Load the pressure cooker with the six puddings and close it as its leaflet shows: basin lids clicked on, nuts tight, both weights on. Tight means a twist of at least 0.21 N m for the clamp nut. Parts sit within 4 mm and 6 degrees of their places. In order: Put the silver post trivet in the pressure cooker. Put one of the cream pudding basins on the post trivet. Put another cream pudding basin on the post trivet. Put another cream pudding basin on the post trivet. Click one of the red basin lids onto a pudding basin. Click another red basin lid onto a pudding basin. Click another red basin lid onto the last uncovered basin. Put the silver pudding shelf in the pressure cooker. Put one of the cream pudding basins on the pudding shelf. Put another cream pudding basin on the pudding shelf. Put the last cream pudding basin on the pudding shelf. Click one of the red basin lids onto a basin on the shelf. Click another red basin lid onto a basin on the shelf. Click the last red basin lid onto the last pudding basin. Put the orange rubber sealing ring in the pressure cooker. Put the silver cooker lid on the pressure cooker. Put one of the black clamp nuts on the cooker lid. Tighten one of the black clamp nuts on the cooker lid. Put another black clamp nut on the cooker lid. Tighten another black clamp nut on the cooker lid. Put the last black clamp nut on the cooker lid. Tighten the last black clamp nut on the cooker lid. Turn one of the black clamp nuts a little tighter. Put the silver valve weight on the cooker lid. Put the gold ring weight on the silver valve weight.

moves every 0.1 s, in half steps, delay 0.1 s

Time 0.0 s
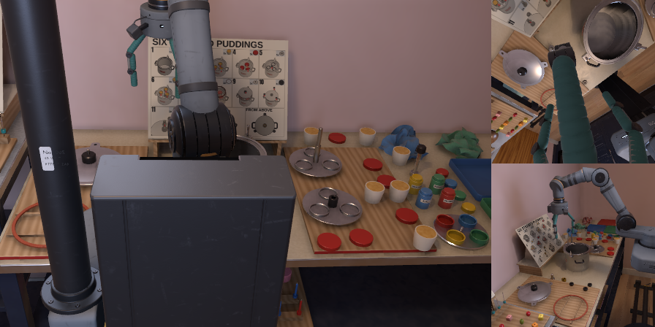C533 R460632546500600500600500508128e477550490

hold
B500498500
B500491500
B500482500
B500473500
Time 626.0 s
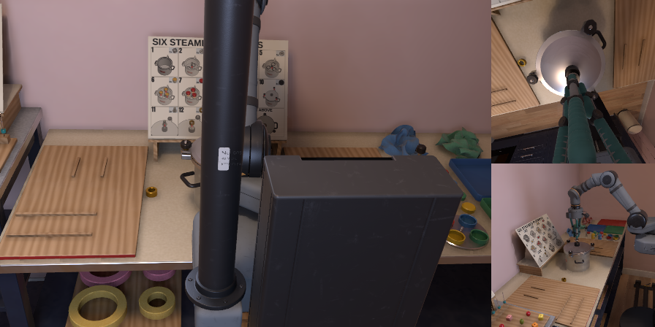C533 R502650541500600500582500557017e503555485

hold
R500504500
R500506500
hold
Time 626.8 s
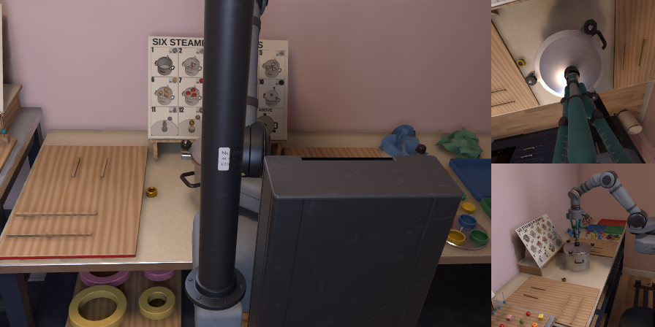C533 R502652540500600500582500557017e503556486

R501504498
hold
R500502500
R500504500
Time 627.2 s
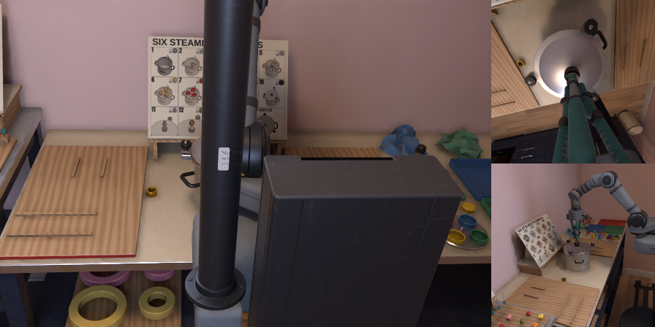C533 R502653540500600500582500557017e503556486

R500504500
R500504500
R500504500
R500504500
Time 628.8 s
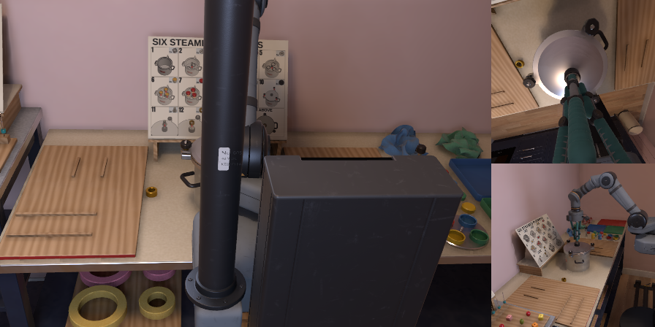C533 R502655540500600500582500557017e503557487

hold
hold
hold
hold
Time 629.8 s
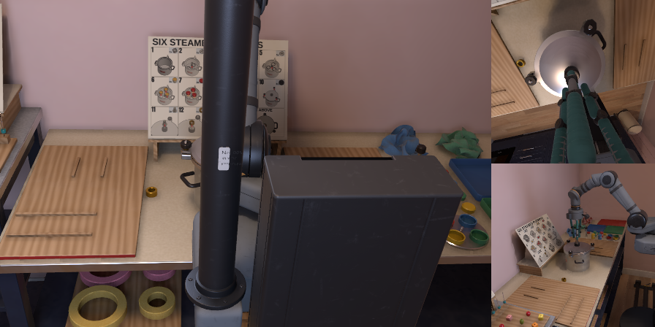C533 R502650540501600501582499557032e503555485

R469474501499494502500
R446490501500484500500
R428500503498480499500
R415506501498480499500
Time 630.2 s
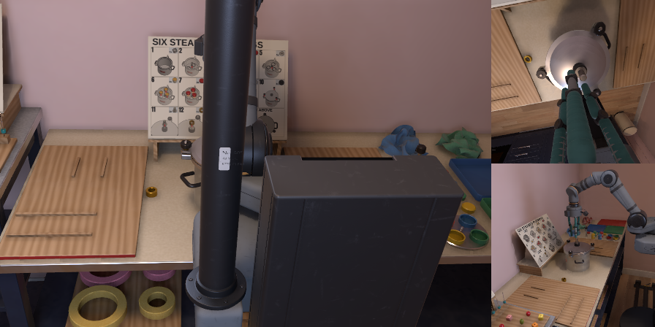C533 R494645541501600501578499563038e500554484

R414506503500478500500
R415506501502478501500
R415510501501478503500
R415520501499476502500
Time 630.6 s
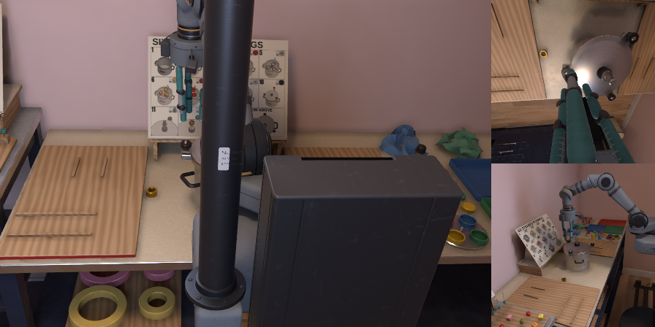C533 R475647541501600500566499575039e491557486

R423536503500478500500
R435550502502480501500
R446562501501482503500
R457572502501486503500e468542511
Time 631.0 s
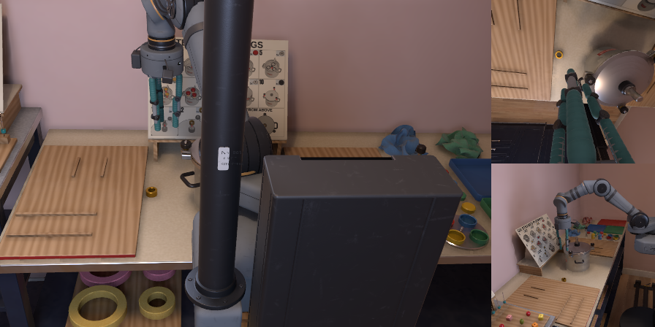C533 R458656542501600500553500585039e482564490

R468580502501488503500
R473584500502488501500
R482586500502490501500
R488584501
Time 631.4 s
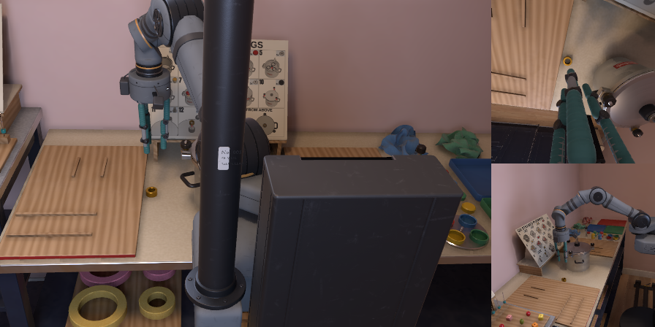C533 R451674542501600500545500590039e475574494

R494578504501498503500
R497572505
R501560503502500501500
R502548501
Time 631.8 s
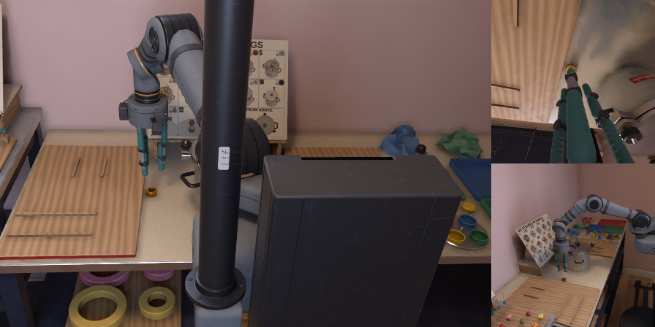C533 R450691542501600499543500590039e472584498

R500536500
R499526502
R499514502
hold
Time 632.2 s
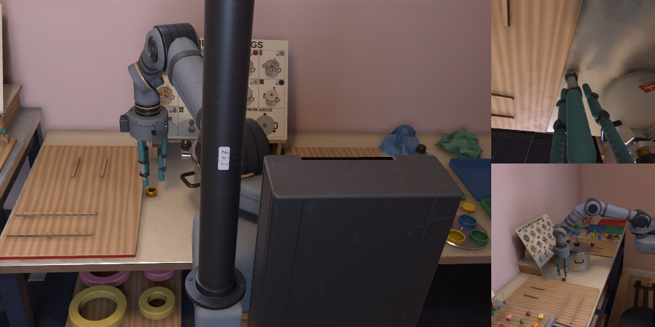C533 R450698542501600500543500590039e471589499

hold
R501510498
R501522498
R499528497
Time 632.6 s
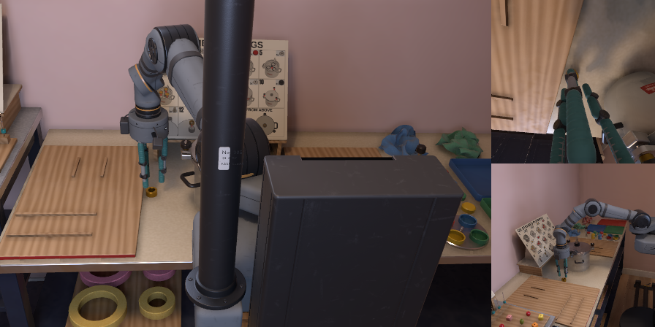C533 R450700542500600500543500590039e471590500

R498526499
R500522500
R501516503
R499508502
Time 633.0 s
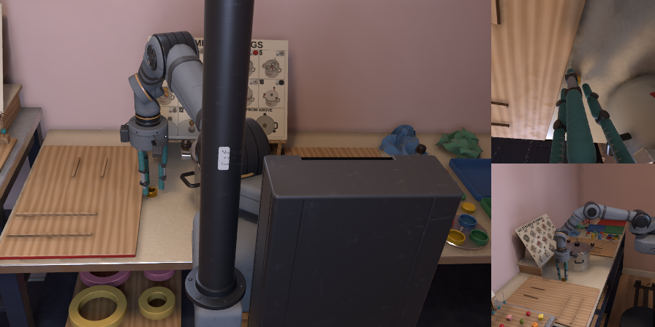C533 R450705542500600500543500590039e470594501

R500502500
hold
hold
hold
R500502500
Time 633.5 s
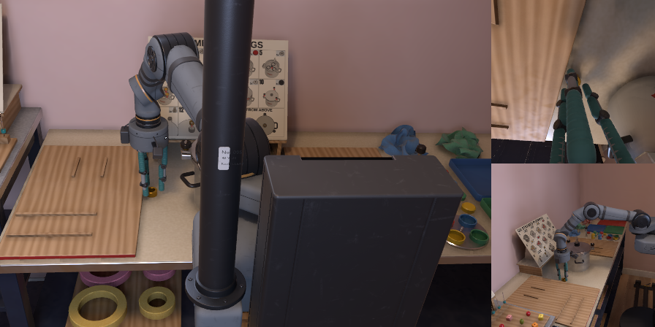C533 R450706542500600500543500590039e470595501

R500504500
R500506500
Re499510497
R500504500
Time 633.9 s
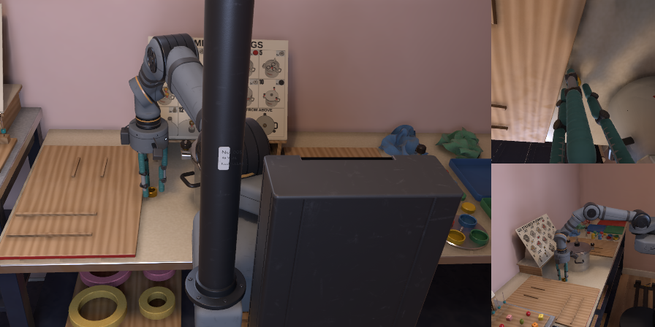C533 R450707542500600500543500590039e470595501

R500504500
R500504500
R502506501
R500506500
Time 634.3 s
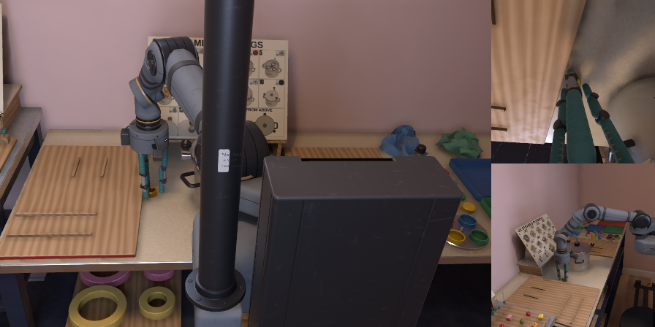C533 R450707542500600500543500590039e470597501

R500506500
hold
hold
hold
R500500500500500500489
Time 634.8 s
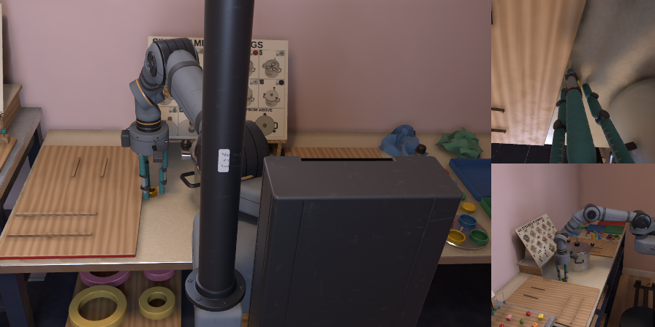C533 R450708542500600500543500590039e470597501

hold
hold
hold
hold
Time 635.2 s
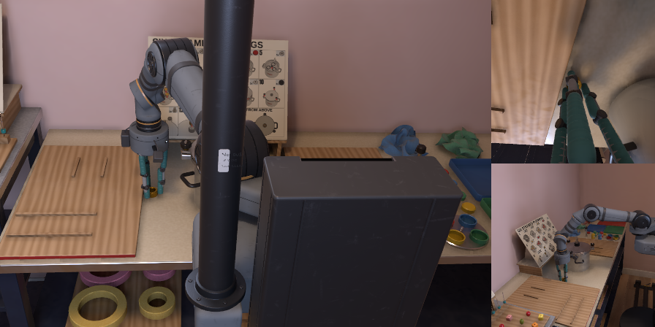C533 R450708542500600500543500590031e470598501

hold
R500484500500500500497
R500466500500500500497
R501456498500500500497
R501452498500500500497
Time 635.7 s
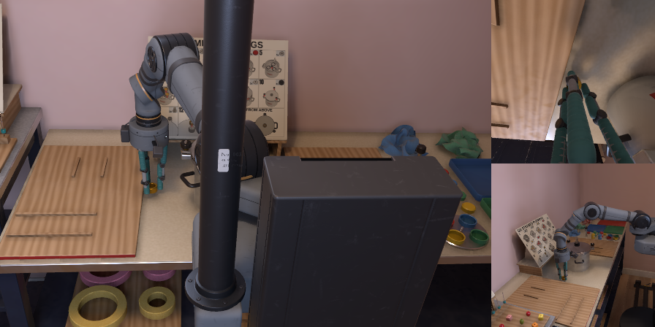C533 R450704542500600500543500590031e471595500

R503448499500502500497
R506440501500504500497
R506426501498508499500
R506416501498510499500
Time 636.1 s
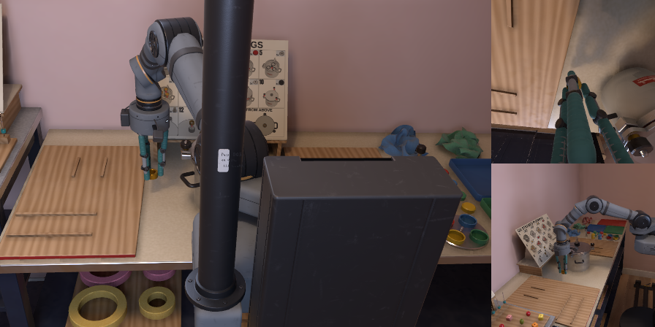C533 R451691542500600501545499589031e472586498

R506412501500508500500
R507412499498508499500
R507412499498508499500
R507414499498510499500
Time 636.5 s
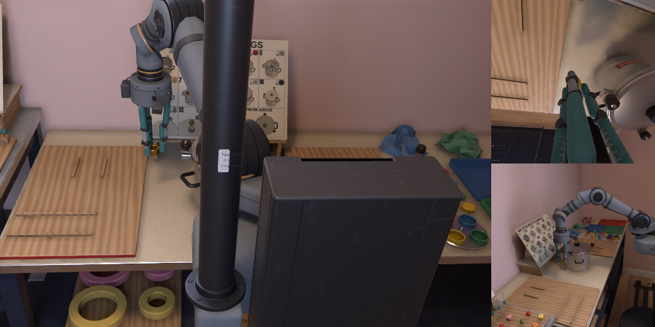C533 R452671542500600501551499586031e475574494

R510414498498510499500
R516414499500510500500
R529416500500510500500e521468484
R544422501498512499500
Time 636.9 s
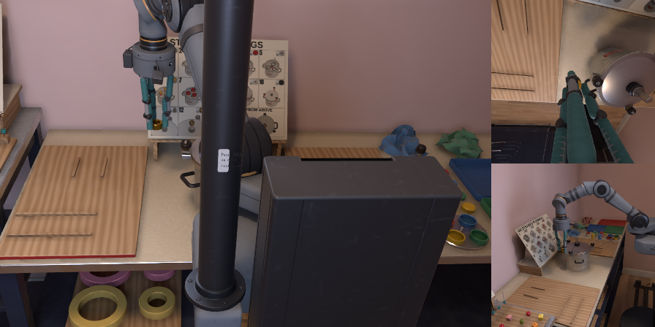C533 R455652542500600501557499582031e480565490

R558434499498516499500
R572450501498518499500
R581466501498520499500
R587480499498520499500
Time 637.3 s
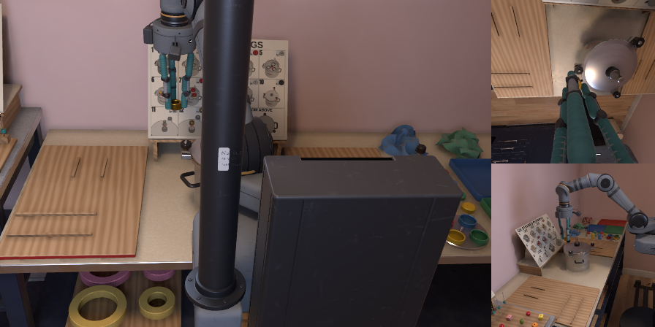C533 R469639542500600501567500574031e487558486

R590492497500520500500
R588498496501518498500
R582498495499516497500
R574496498498514499500
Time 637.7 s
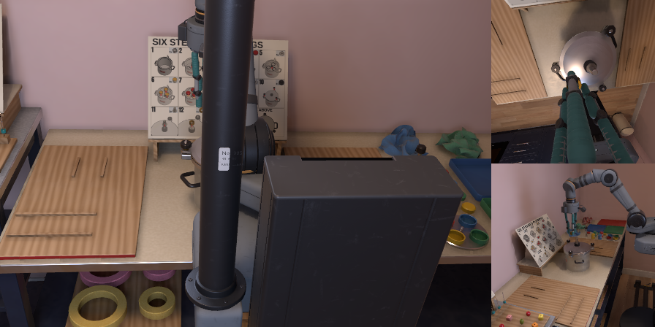C533 R488637541500600501577500564031e497553483

R563500499498512499500
R549504499498510499500
R529514499
R510522498501502498500
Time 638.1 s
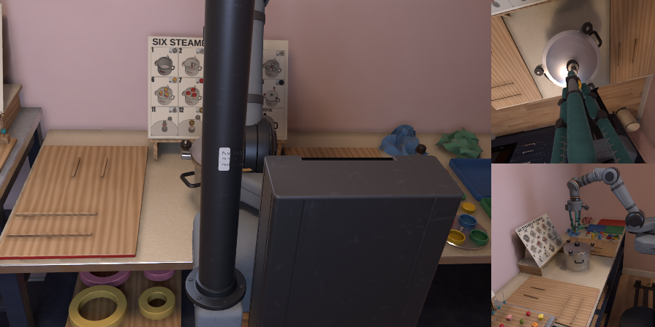C533 R501637541500600500582500557031e504551483

R500516500
hold
hold
R503510499
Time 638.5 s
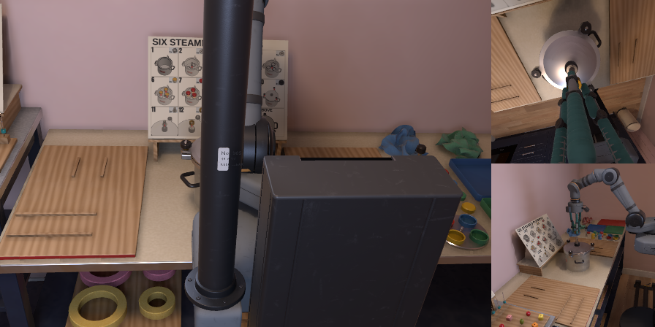C533 R502640540500600501582499557031e504551483

R503522499
R500528500e495512506
R500528500
R500524500
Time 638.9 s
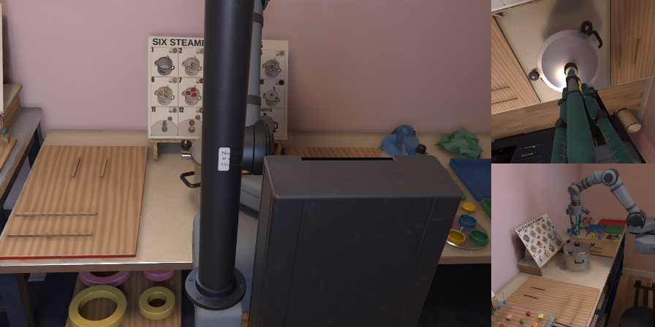C533 R502645540500600500582500557031e503553484

R500516500
R500508500
hold
R500500500
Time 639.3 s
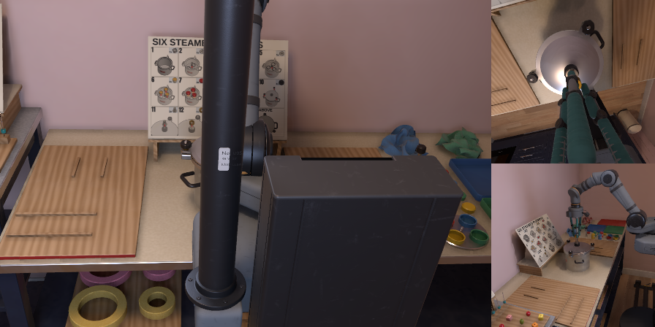C533 R502648540500600500582499557031e503554485

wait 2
R500504500
R500508500
R500508500
R500508500
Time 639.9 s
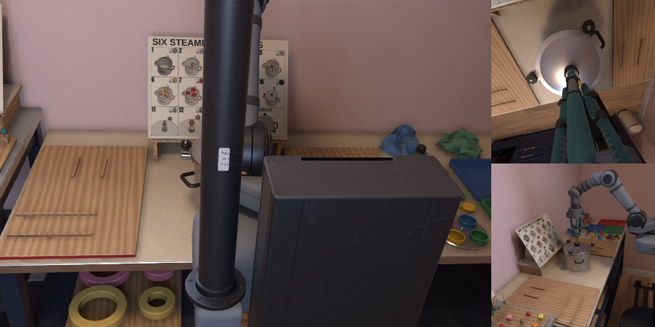C533 R502649540500600500582499557031e503554485

R500508500
R500508500
R502510501
R502510501
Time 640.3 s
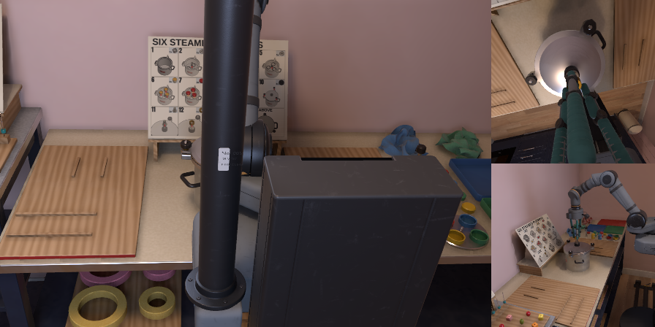C533 R502651540500600500582499557031e503555485

R500510500
R501508498
R501508498
R500508500
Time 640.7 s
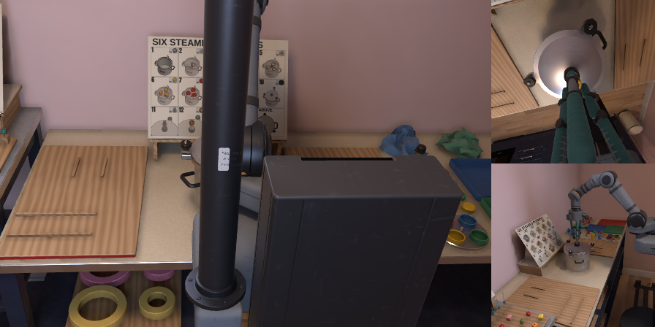C533 R502654540500600500582499557031e503555486

R500508500
R500508500
R501508498
R501508498
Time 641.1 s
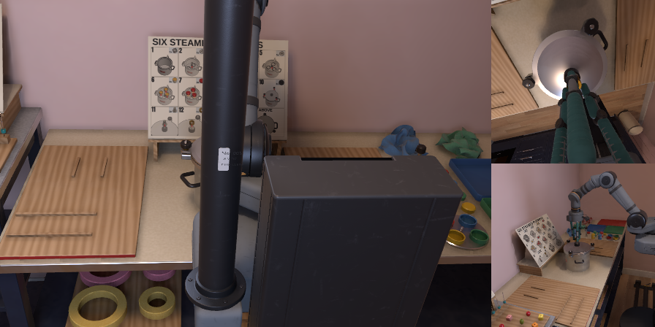C533 R502656540500600500582499557031e503556487

R500508500
R500506500
R500504500
R500504500
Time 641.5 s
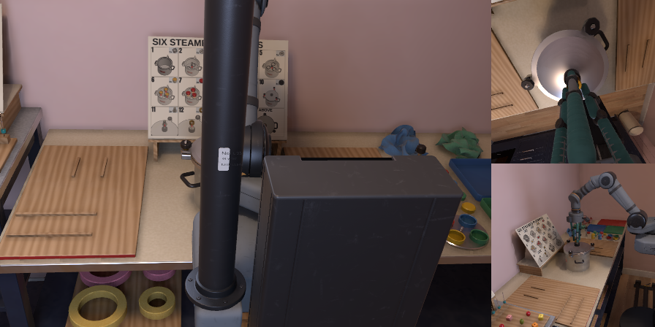C533 R502657540500600501582499557031e503557487

R500504500
R500504500
R500500500
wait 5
R500500500500500500515
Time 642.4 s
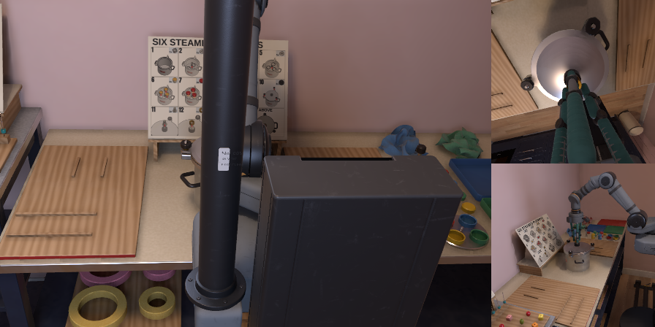C533 R502658540500600501582499557031e503557487

hold
hold
hold
hold
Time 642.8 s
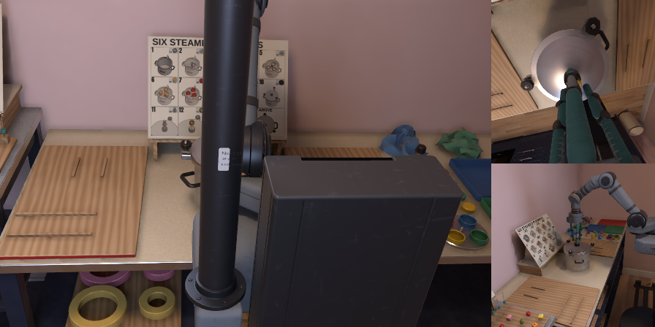C533 R502658540500600500582499557046e503557487

hold
R501482498
R501462498
R500452500
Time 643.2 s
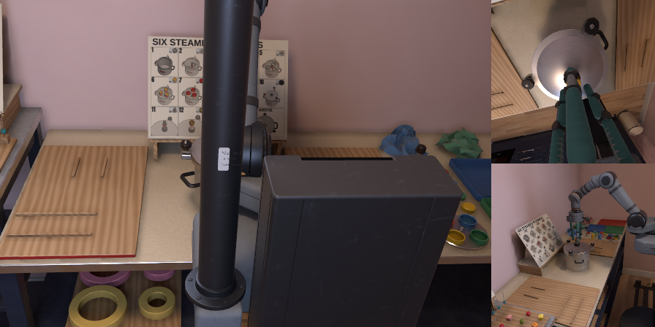C533 R502655540500600501582499557046e503556487

R500450500500500500540
R495448497498500499540
R486450491497500501540
R473454483500500500540
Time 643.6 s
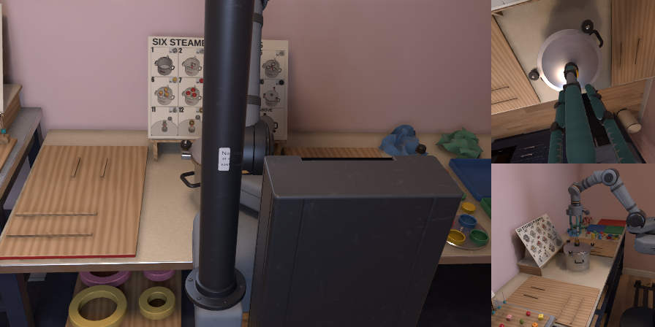C533 R501643540501600500582499557056e503552483

R457456475500500500540
R445460467498500499540
R443464466498500499533
R446464465
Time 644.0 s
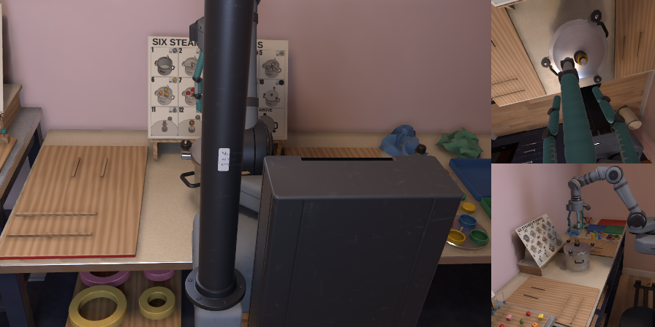C533 R491634534501600500582499557091e500549477

R449466467
R457470470
R464474478
R470482483
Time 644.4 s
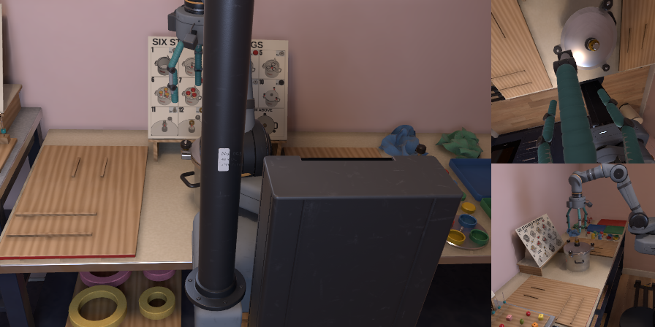C533 R481627527501600501583499556110e495547470

R479488488
R488494492
hold
hold
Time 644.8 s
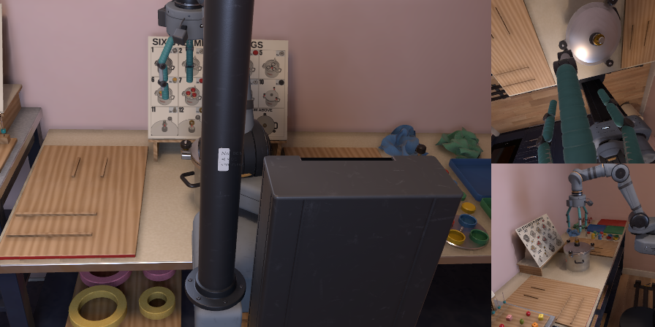C533 R477624525501600500582499557110e494546468

hold
hold
hold
hold
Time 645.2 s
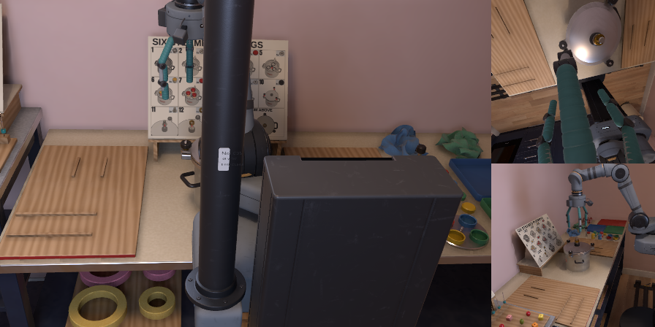C533 R477624525501600500582499557110e494546469

hold
hold
hold
hold
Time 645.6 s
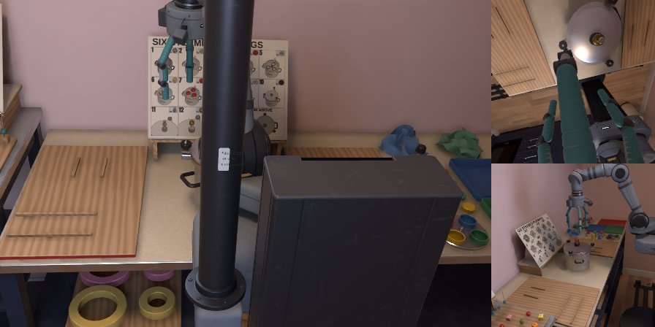C533 R477624525501600500582500557110e494546469

done
